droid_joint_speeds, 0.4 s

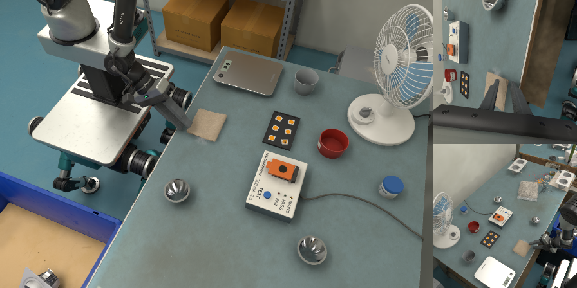R joints -91 47 -25 144 -31 -54 108, 131 416 32, 0 64 -77, 0 -77 -64, 31. Torso joints 185. Camera 702 757 890, -52 -21 -83, -37 93 -1

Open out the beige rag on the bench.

[-0.01, 0.02, 0.00, 0.01, 0.04, -0.03, -0.03, 0.78, 0.000]
